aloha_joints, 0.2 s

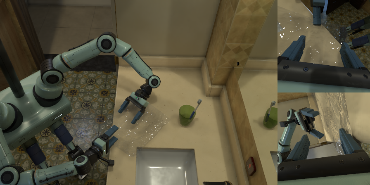R joints 23 100 81 84 -45 41 -162, 350 228 833, -20 96 -17, 4 -17 -99, 75. L joints 61 39 31 82 17 80 46, 318 340 840, 3 -84 -54, -100 -3 -2, 87. Torso joints 281. Camera 918 -159 1961, -46 45 -77, 69 73 1
[1.063, 0.672, 0.535, 1.435, 0.290, 1.398, 0.806, 0.93, 0.397, 1.745, 1.408, 1.472, -0.791, 0.722, -2.836, 0.79, 0.281]

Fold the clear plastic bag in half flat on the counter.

[1.149, 0.614, 0.583, 1.407, 0.286, 1.452, 0.604, 0.81, 0.397, 1.744, 1.407, 1.471, -0.792, 0.722, -2.834, 0.80, 0.281]
